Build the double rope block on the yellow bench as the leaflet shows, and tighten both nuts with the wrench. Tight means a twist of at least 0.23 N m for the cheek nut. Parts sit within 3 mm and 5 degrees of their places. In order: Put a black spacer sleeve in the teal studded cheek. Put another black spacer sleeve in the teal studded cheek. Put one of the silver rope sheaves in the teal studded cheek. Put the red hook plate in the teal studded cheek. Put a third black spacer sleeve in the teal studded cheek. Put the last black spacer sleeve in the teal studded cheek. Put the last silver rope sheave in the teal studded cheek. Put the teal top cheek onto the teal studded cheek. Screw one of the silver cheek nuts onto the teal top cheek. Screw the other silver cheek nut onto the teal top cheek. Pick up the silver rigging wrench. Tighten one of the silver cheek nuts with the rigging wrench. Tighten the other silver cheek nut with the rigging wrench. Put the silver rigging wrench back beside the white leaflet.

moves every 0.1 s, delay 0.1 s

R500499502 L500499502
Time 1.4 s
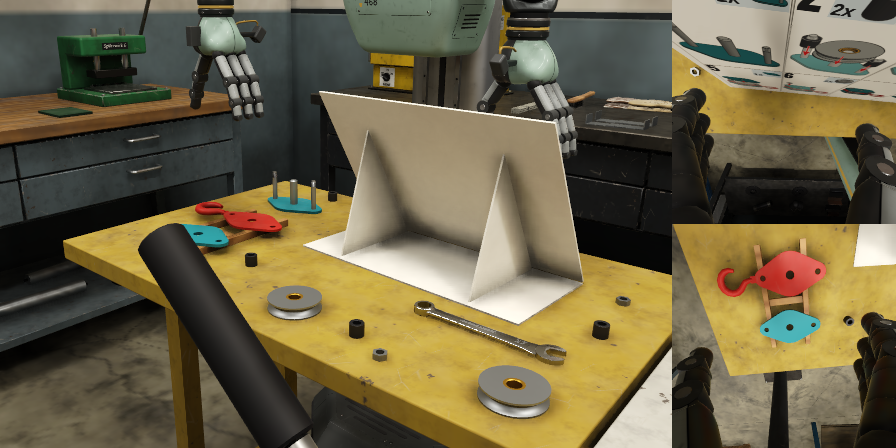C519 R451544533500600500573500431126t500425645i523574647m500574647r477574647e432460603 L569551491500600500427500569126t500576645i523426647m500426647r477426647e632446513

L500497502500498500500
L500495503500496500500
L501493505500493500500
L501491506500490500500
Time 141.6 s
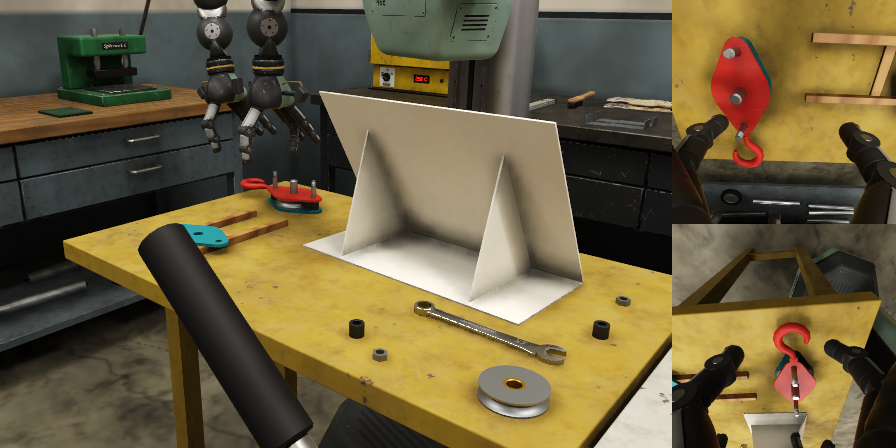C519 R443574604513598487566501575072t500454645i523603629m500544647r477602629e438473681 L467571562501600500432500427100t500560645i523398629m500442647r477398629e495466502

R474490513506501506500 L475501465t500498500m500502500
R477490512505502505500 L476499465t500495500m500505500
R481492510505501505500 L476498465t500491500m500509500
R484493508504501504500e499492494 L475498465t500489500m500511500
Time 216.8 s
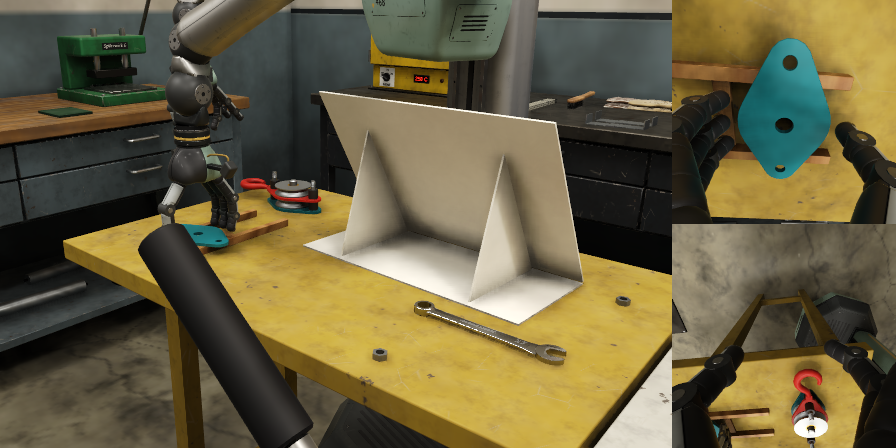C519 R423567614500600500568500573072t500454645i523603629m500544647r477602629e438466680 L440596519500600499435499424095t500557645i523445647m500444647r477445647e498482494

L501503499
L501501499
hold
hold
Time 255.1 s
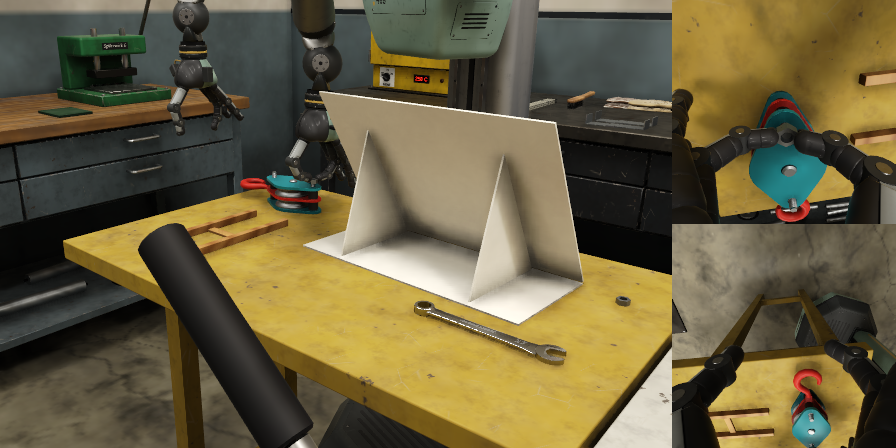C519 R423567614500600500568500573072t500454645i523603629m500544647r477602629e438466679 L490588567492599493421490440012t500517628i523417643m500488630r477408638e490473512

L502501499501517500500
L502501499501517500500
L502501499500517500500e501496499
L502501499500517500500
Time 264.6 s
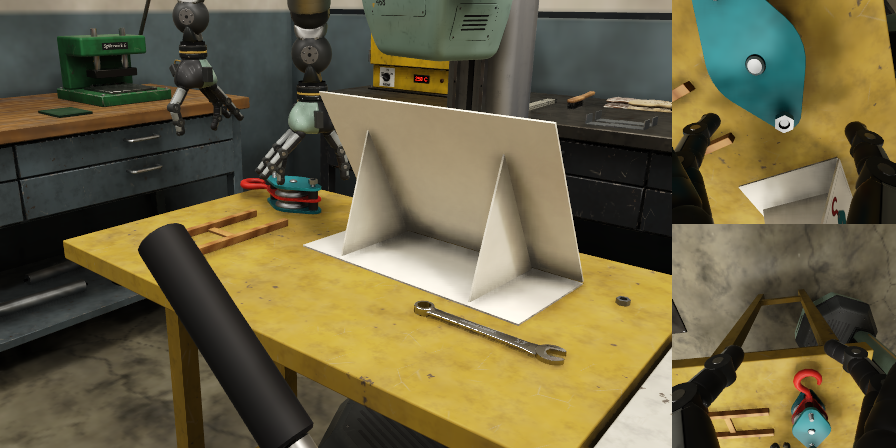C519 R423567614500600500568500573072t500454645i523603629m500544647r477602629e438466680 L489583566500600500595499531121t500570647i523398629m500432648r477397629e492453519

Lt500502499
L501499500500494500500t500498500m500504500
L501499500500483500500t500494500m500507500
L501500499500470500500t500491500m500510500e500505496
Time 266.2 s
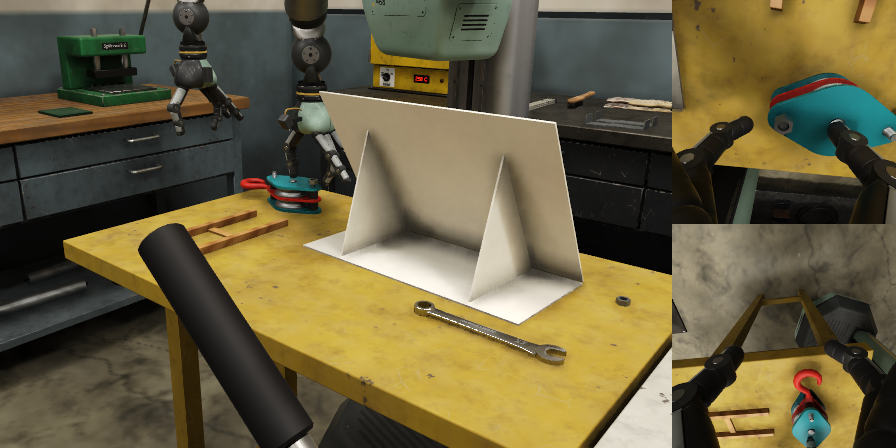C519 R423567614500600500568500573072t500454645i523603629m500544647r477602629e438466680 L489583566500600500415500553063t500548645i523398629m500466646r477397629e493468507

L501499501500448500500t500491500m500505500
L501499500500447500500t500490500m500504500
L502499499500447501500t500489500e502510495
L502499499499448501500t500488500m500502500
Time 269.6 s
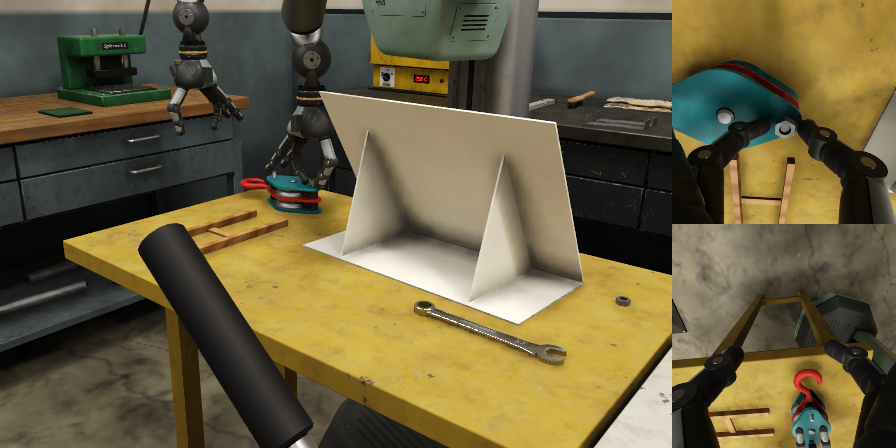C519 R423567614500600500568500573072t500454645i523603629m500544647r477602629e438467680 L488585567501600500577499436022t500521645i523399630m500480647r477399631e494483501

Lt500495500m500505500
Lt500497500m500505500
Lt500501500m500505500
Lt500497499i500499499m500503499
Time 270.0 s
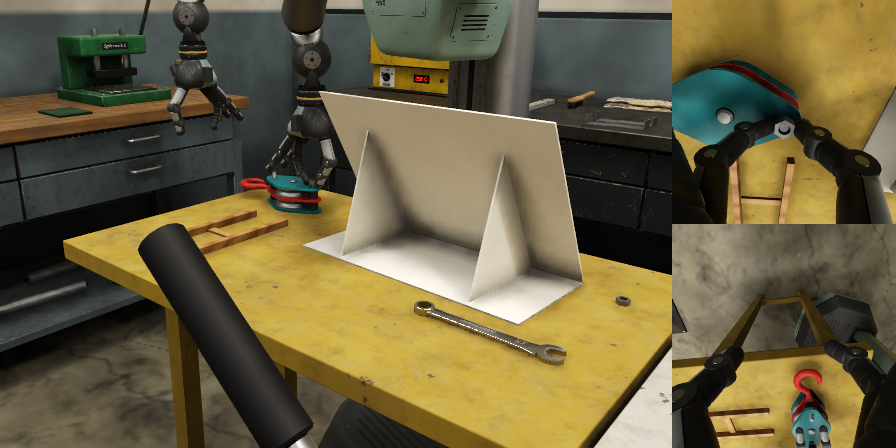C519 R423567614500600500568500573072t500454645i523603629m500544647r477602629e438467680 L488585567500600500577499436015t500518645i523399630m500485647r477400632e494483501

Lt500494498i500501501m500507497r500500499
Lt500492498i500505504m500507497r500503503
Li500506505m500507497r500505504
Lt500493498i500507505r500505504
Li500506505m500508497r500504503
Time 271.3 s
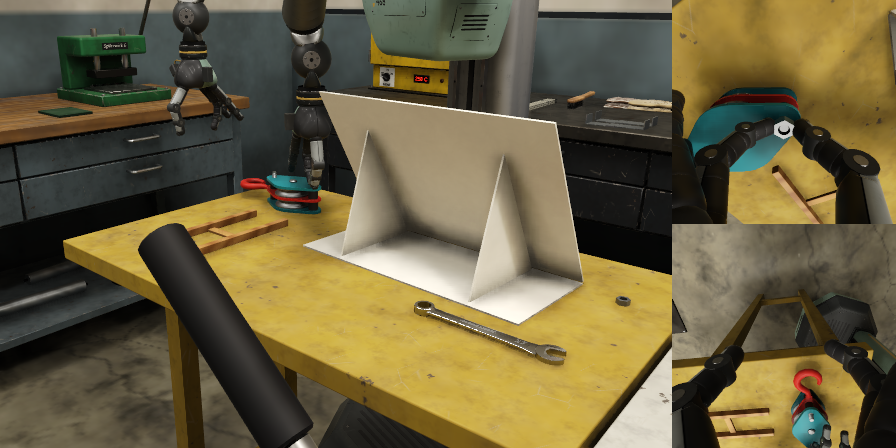C519 R423567614500600500568500573072t500454645i523603629m500544647r477602629e438467680 L488585567500600499519499402013t500516645i523412640m500486646r477409639e493479503

L502499499501549500500e499488504
L502499500500549500500i500505503
L502499500500548500500
L502499500500549500500
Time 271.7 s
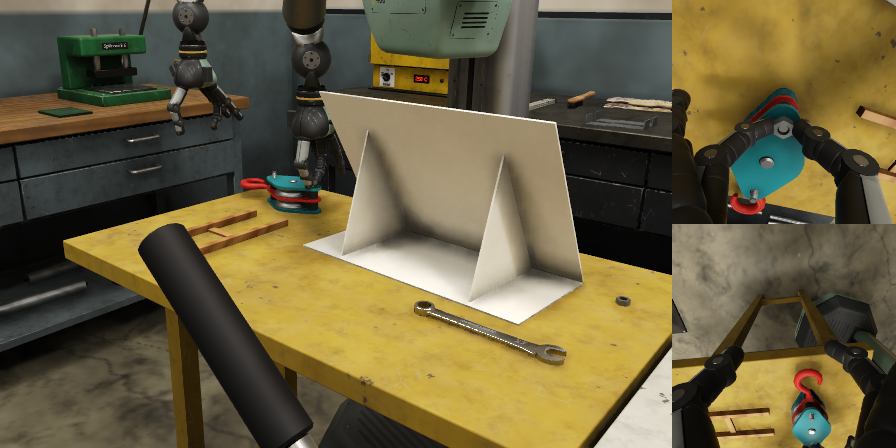C519 R423567614500600500568500573072t500454645i523603629m500544647r477602629e438466680 L489585567500600499447500415013t500516645i523416642m500485646r477409639e493474504

L501499500500549501500e499488506
L500499502501549501500
L500499504501550500500
L500499505501550500500e498488509
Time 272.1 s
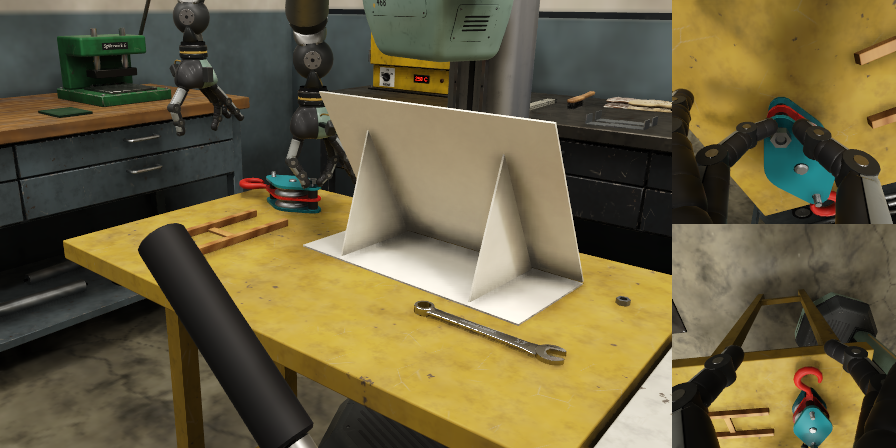C519 R423567614500600500568500573072t500454645i523603629m500544647r477602629e438467680 L490585566500600499404499473010t500516645i523418643m500488645r477409639e492470507

L500499503500550500500t500495498m500504499
L501499502500549500500t500496499m500503500
L502499500500548500500
L502499499501549500500e501488507
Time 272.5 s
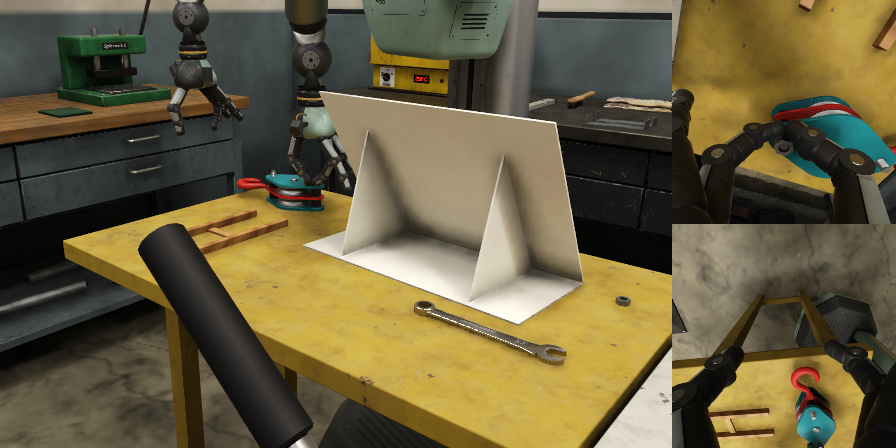C519 R423567614500600500568500573072t500454645i523603629m500544647r477602629e438466680 L489585567500600499411500546000t500510643i523418643m500494644r477409639e491465511

L501499498500550500500t500501501i500480486m500497502r500489491
L501499500500548500500t500498501m500500502
L502499501500549500500
L503500501500549500500t500497501m500503501
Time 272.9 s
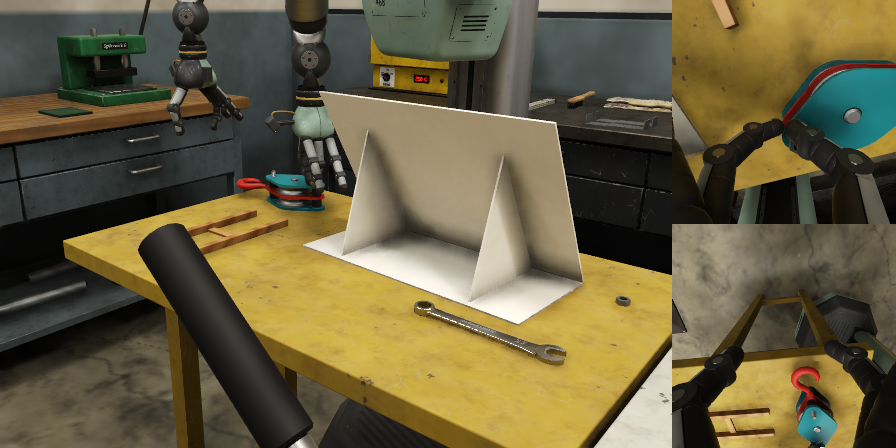C519 R423567614500600500568500573072t500454645i523603629m500544647r477602629e438467680 L489585566499600500466500594000t500509644i523402633m500492646r477400632e491459515

L504500501500549499500t500501500m500501500r500498498e500499501
L504500501501549499500t500498499i500501501m500507497r500501501
L503500500501549500500t500496498i500506505m500510495r500506505e500500500
L503500500500548500500m500510496e499503498
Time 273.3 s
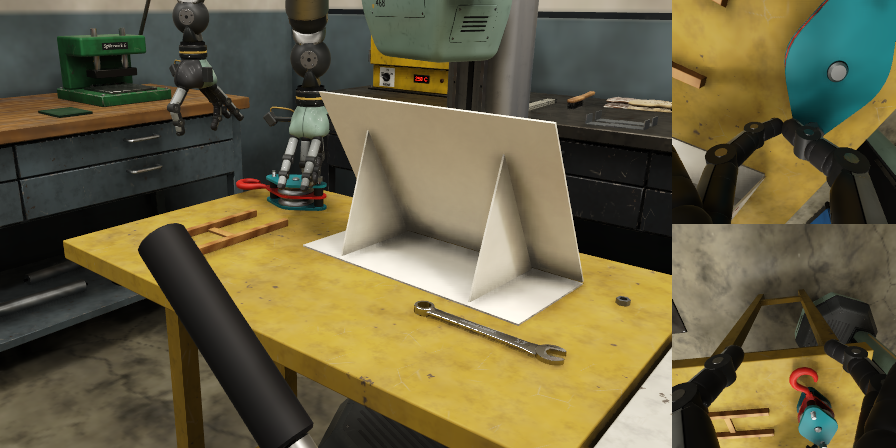C519 R423567614500600500568500573072t500454645i523603629m500544647r477602629e438467680 L489585566500600500540499592000t500507644i523399630m500493647r477398630e492457516

L502500500500548500500t500496499i500506505r500506505
L502500500500543500500i500506505r500506505
L502499500500533501500i500507505r500507505
L502499500500521500500r500505503
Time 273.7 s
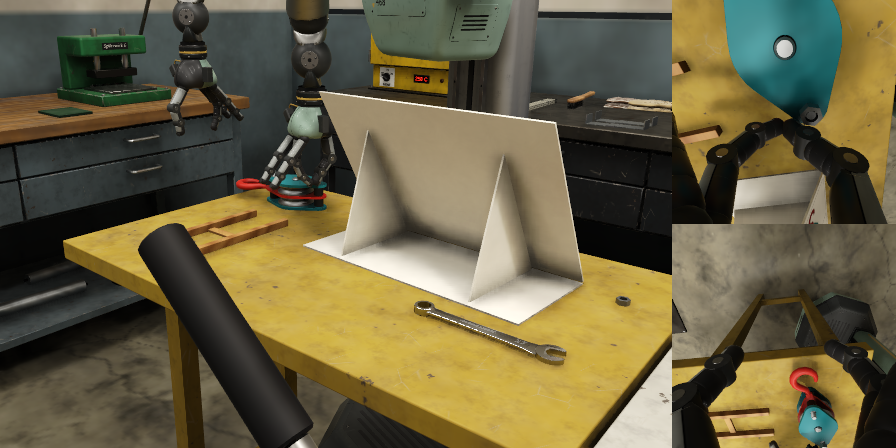C519 R423567614500600500568500573072t500454645i523603629m500544647r477602629e438467680 L489585566500600500589499546000t500507644i523406636m500494647r477405636e491456518

L501499500500509500500i500503502r500502501
Li500503502r500503502
Li500503502r500505503
hold
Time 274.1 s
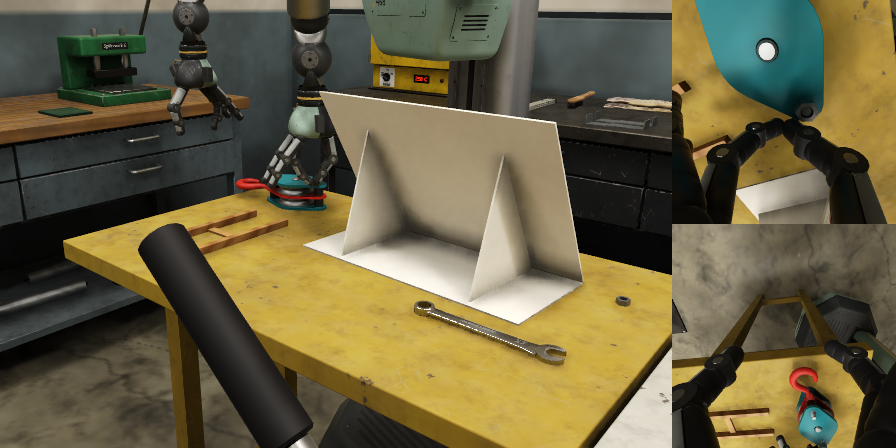C519 R423567614500600500568500573072t500454645i523603629m500544647r477602629e438467680 L489585566500600500594500534000t500507645i523411640m500494647r477410639e491455519

L501498499r500503502
L502496500r500503501
L502493500500499500500r500502501
L502491501500498500500
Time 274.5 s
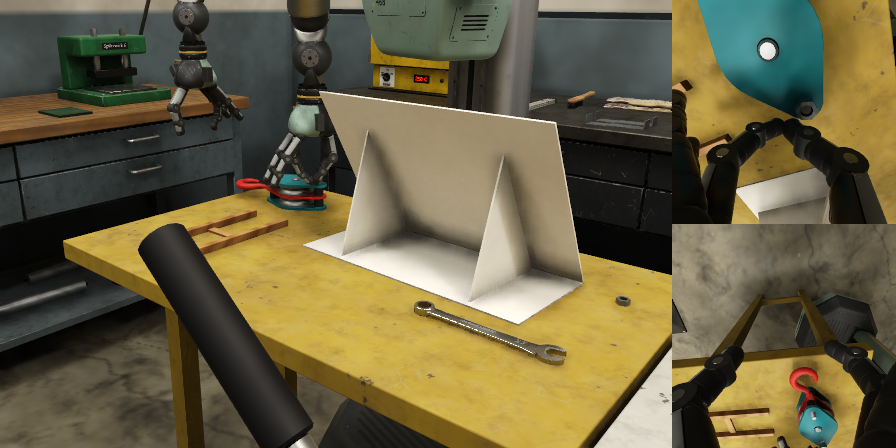C519 R423567614500600500568500573072t500454645i523603629m500544647r477602629e438467680 L489584566500600500594500534000t500507645i523413641m500494647r477416642e492454519

L503492503500495500500t500497498i500499499m500506497r500498499
L504495507500490500500t500505500i500493495m500497499r500491495
L505498509500486500500t500514500i500487490m500487500r500487491
L506500509500485500500t500516500i500486489m500484500r500484488
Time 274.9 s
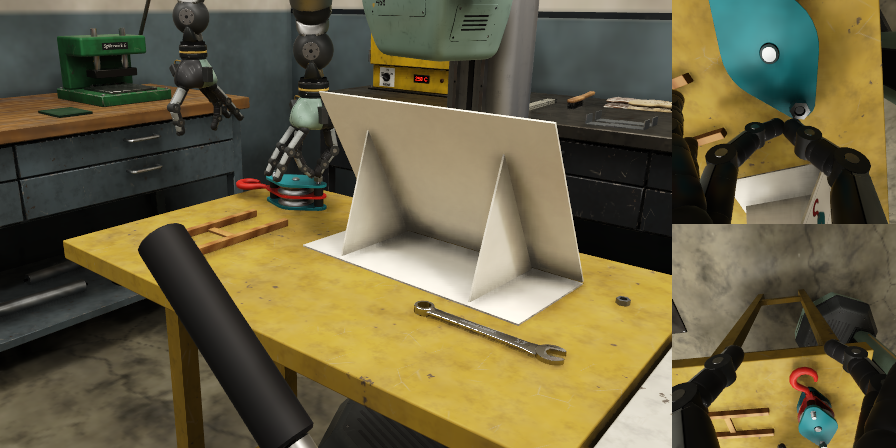C519 R423567614500600500568500573072t500454645i523603629m500544647r477602629e438467680 L490581568500600500589499545000t500509644i523410639m500493646r477411640e492453519

L505500509500487500500t500513501
L504500506500490500500
L503500503500494500500t500504500
L502499501
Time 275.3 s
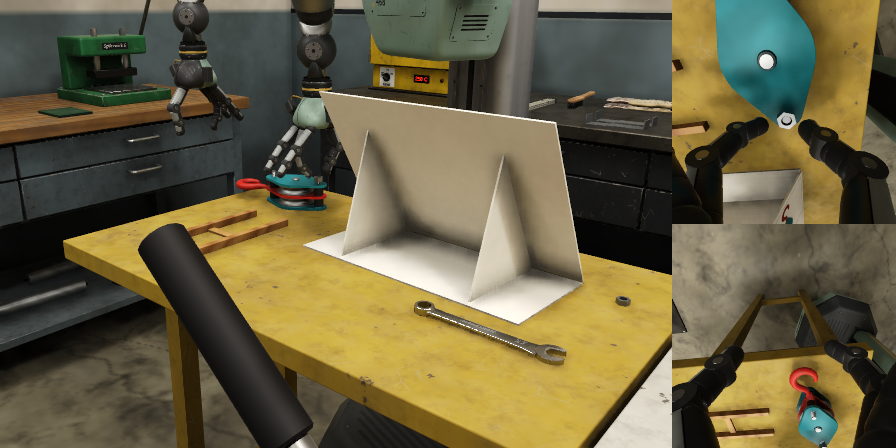C519 R423567614500600500568500573072t500454645i523603629m500544647r477602629e438467680 L491582572501600500580499560027t500523645i523398630m500478646r477398630e491455521

hold
hold
hold
L502499500500489501500
L502499500500475501500
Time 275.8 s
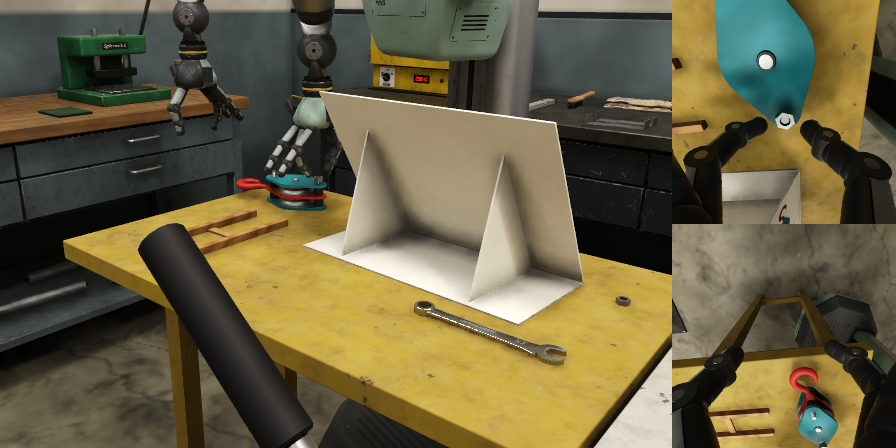C519 R423567614500600500568500573072t500454645i523603629m500544647r477602629e438467680 L491582572500600500578500562029t500524645i523398629m500477646r477398629e491455521

L501500500500462500500
L501500499500452500500
L501500499500447500500e500510491
L501500500500446500500
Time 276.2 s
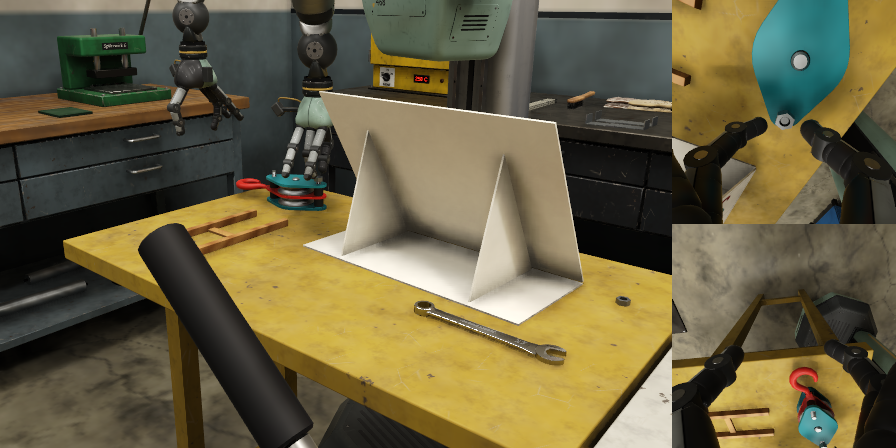C519 R423567614500600500568500573072t500454645i523603629m500544647r477602629e438467680 L492582572500600500527500596029t500524645i523398629m500477646r477398629e491459518

L501499500500447500500
L501499500500447500500
L502500499500446500500
L502499499500447500500e500510494
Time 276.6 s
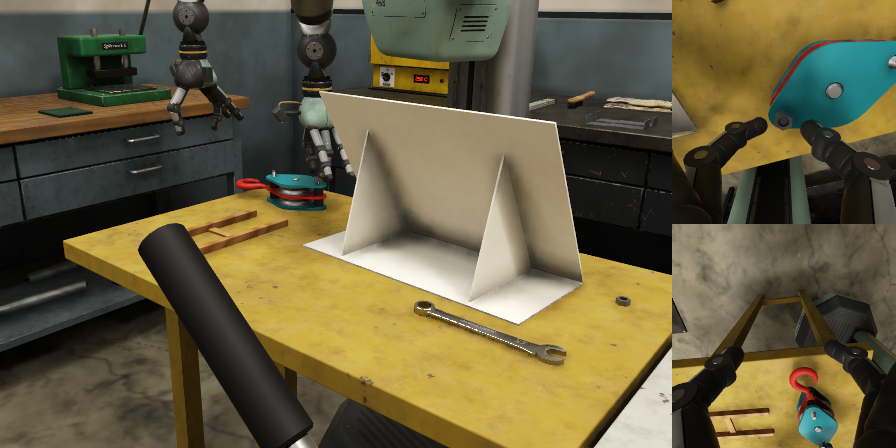C519 R423567614500600500568500573072t500454645i523603629m500544647r477602629e438467680 L492582572500600500448500585029t500524645i523398629m500477646r477398629e491464514

L501499500499447500500
L501500501499447501500
L502500500500447501500
L502499499500447500500
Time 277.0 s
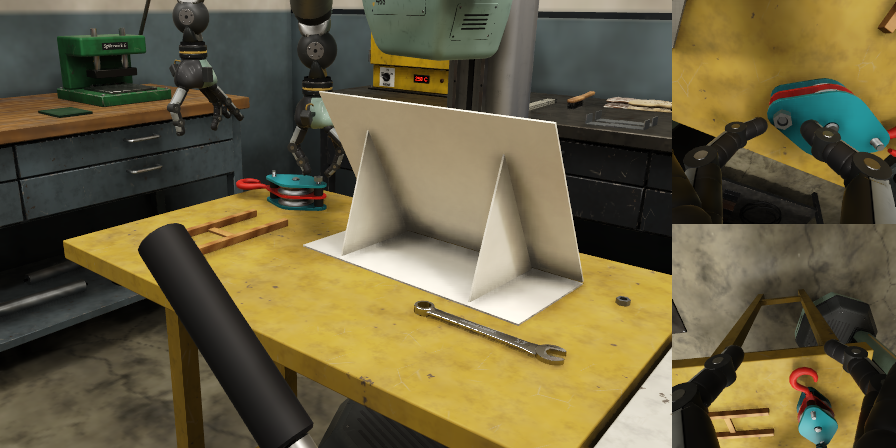C519 R423567614500600500568500573072t500454645i523603629m500544647r477602629e438466680 L492582573499600500402500521029t500524645i523398629m500477646r477398629e490469511

L502499499500446500500e501509494
L502499499500447500500
L501499500500447500500
L501500500500446500500
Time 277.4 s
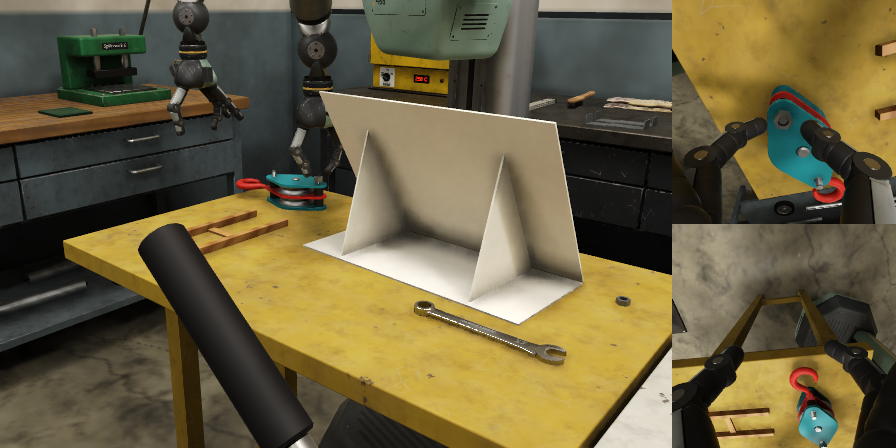C519 R423567614500600500568500573072t500454645i523603629m500544647r477602629e438466680 L492581573500600500418500443029t500524645i523398629m500477646r477398629e491474508

L502500499500446500500e502511496
Re500501500 L501500499500447500500e501504498
L501499500500447500500e500495502
L502499500500448501500
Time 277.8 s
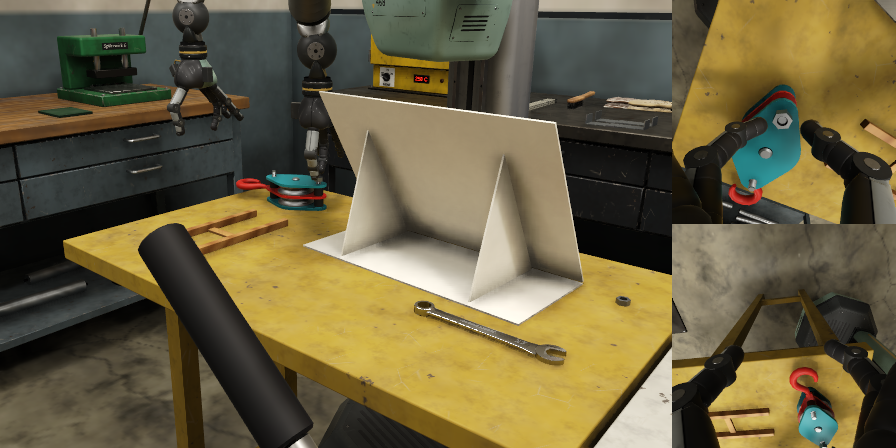C519 R423567614500600500568500573072t500454645i523603629m500544647r477602629e438467680 L491582573500600500486500401029t500524645i523398629m500477646r477398629e492478506

L502499500500458500500e500503499
L502499500500470500500
L501500500500484500500
L502501499500495500500
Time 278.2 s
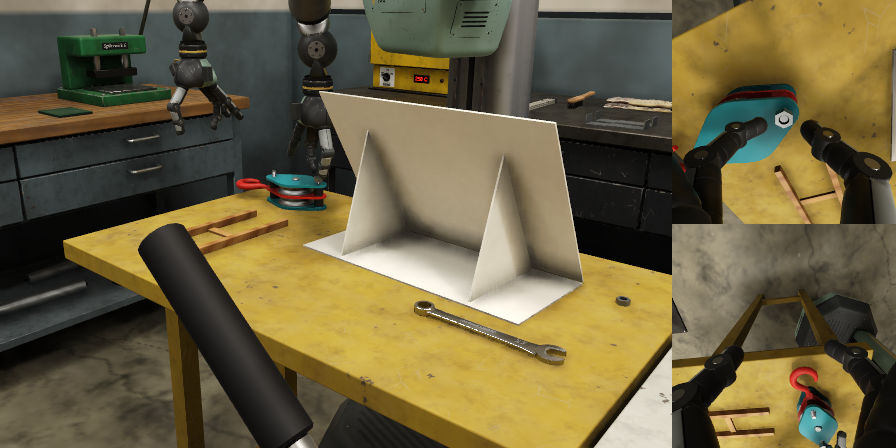C519 R423567614500600500568500573072t500454645i523603629m500544647r477602629e438465679 L491582573500600500542499409029t500524645i523398629m500477646r477398629e491478507

hold
L501499500
hold
L501502500
L502504499
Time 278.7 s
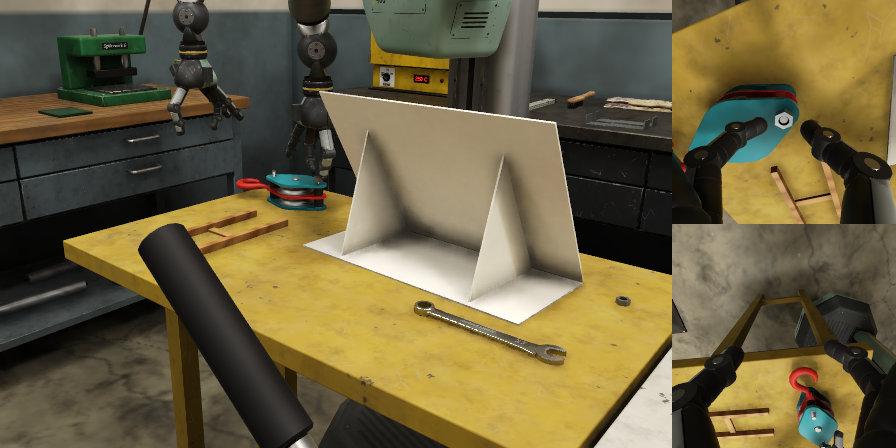C519 R423567614500600500568500573072t500454645i523603629m500544647r477602629e438466679 L491582573500600500543499410029t500524645i523398629m500477646r477398629e491479507

L502505499
L501506499
L501505500
L501503501500499501500
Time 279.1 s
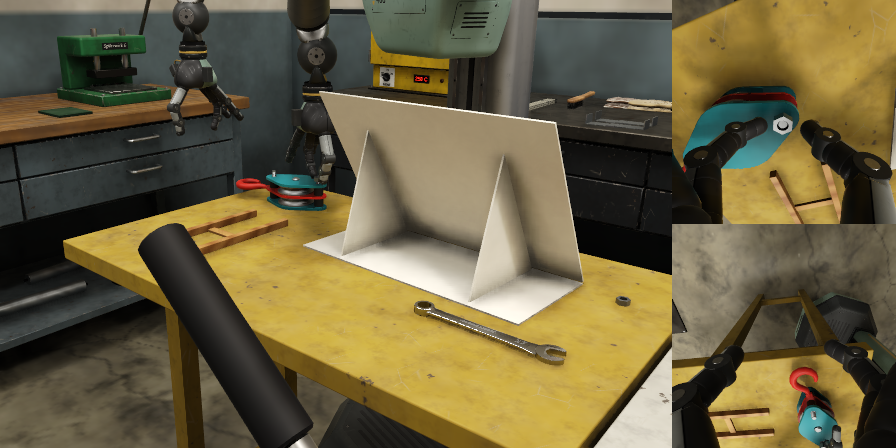C519 R423567614500600500568500573072t500454645i523603629m500544647r477602629e438466679 L491584572501600500543499410029t500524645i523398629m500477646r477398629e491480507

hold
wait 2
Lt500497500m500503500
Lt500496500m500504500
Lt500496500m500504500
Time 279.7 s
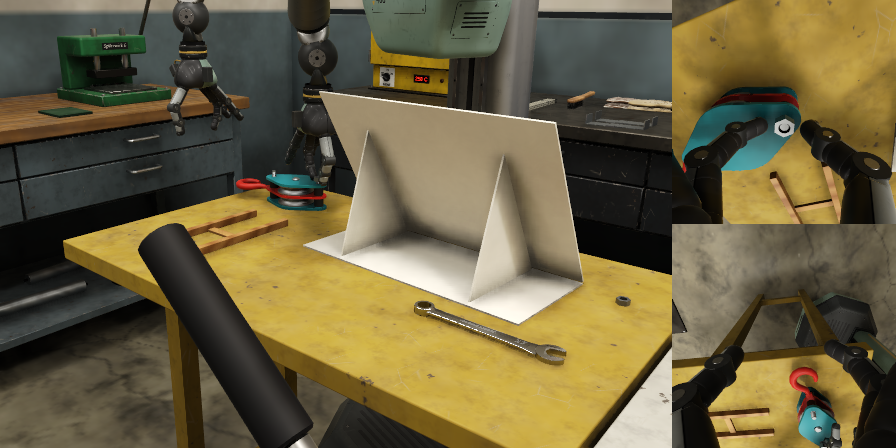C519 R423567614500600500568500573072t500454645i523603629m500544647r477602629e438466679 L491585573500600499544500410027t500523645i523398629m500478646r477398629e491481507

Lt500496500m500504500
Lt500496500m500504500
Lt500496500m500504500
Lt500496500m500504500
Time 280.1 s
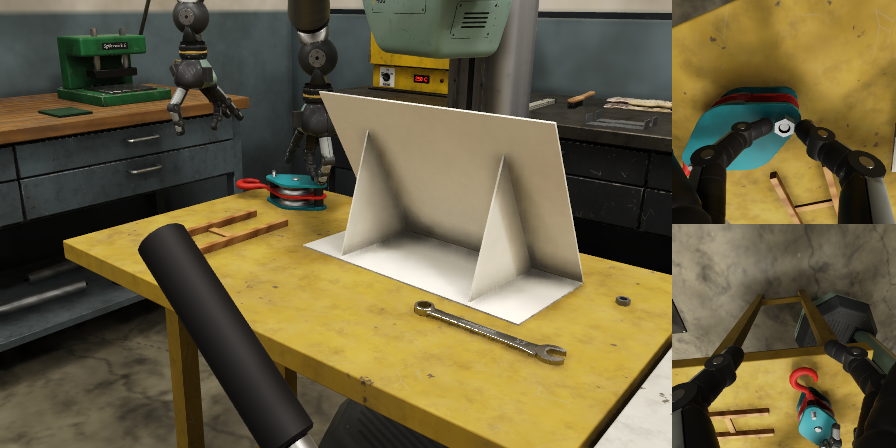C519 R423567614500600500568500573072t500454645i523603629m500544647r477602629e438466679 L491585573500600500544500410018t500519645i523398629m500483646r477398629e491481507

Lt500496500m500505500
Lt500501500m500501500
Lt500496498i500501501m500507497r500501501
Lt500491497i500504504m500514494r500506505
Lt500487495i500506505m500519491
Li500506505m500518492r500506505
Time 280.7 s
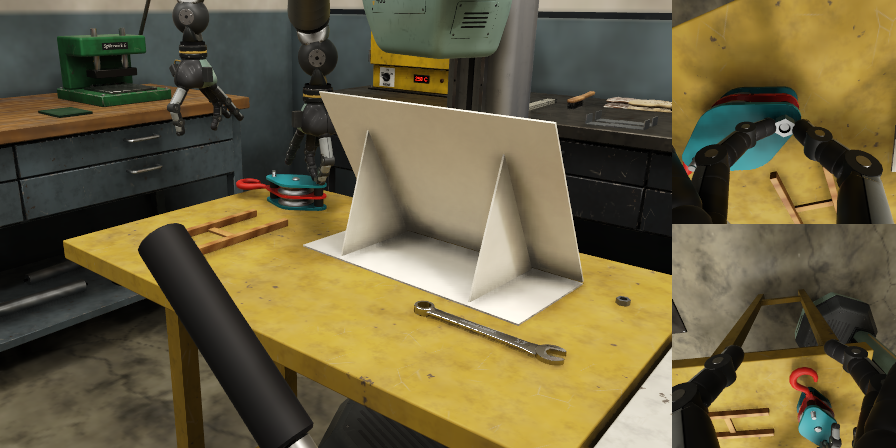C519 R423567614500600500568500573072t500454645i523603629m500544647r477602629e438466679 L491585573500600500544500410012t500516644i523399631m500486646r477400632e491481507

Lt500488495i500506505m500518492r500506505
Li500506505r500506505
Li500507505r500507505
Li500506504
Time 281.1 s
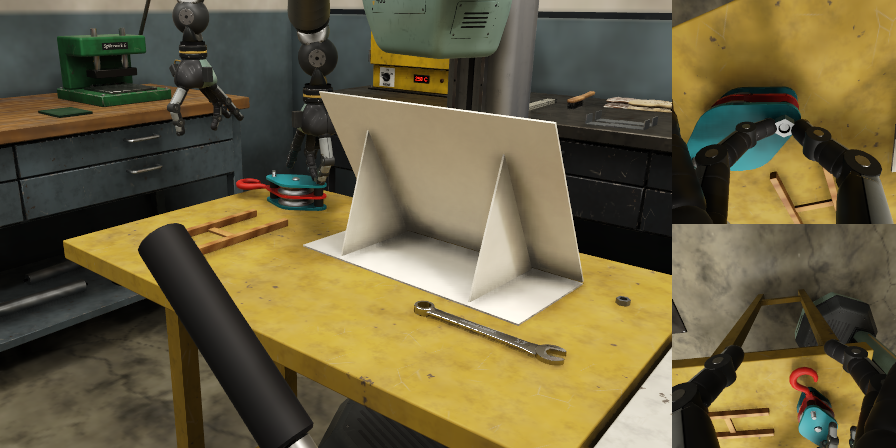C519 R423567614500600500568500573072t500454645i523603629m500544647r477602629e438466679 L491585573500600500544500410012t500516644i523406637m500486646r477407637e491481507

L502499500500503500500
L502499500500509500500i500504503r500503502
L502499500500516500500i500505503r500504502
L502499500500523500500i500504502
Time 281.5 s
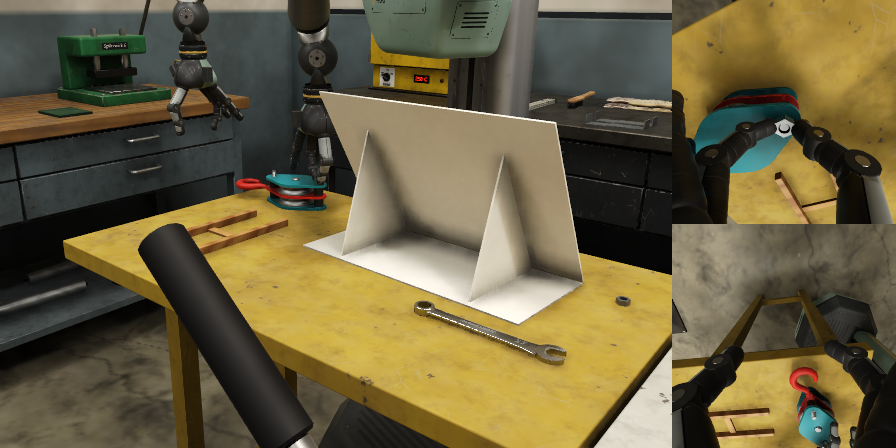C519 R423567614500600500568500573072t500454645i523603629m500544647r477602629e438466679 L491585573500600500536500407011t500516644i523412640m500486646r477412640e491481507

L502499500500526500500i500500499
L502499500500527500500i500501500r500503502
L501499499500528500500i500503502r500504502e499492503
L501499499500527500500i500506503
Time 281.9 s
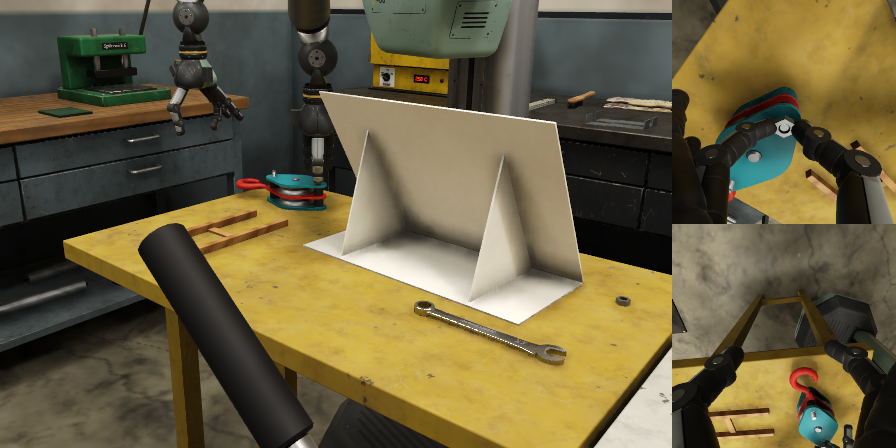C519 R423567614500600500568500573072t500454645i523603629m500544647r477602629e438466679 L491585573500600500497500400011t500516644i523415642m500487646r477416643e491479508

L501499499500527500500
L501499499500527500500i500502501r500502501
L501499499500527500500i500502501r500502501
L501499499500527500500
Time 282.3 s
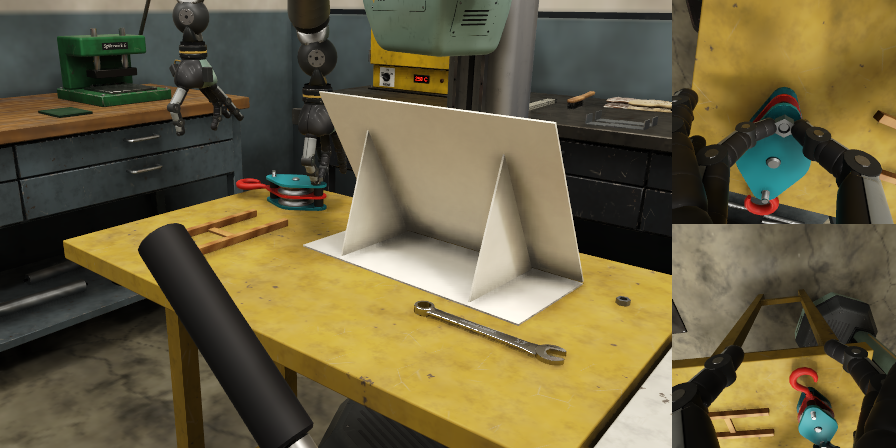C519 R423567614500600500568500573072t500454645i523603629m500544647r477602629e438465679 L491585573500600500456500410011t500516644i523420644m500486646r477420644e491476509

L501499499500528500500e499491505
L501499499500528501500
L501499499500527501500
L501499499500527500500
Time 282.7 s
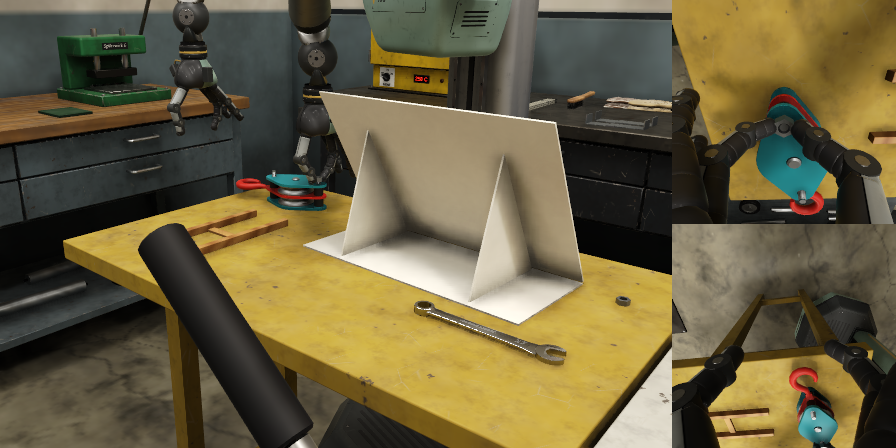C519 R423567614500600500568500573072t500454645i523603629m500544647r477602629e438465679 L492585573500600500423500436011t500515644i523421645m500486646r477421645e490473511

L501499499500527500500
L501499499500527500500
L501499499500527500500e500492505
L501499499500527501500
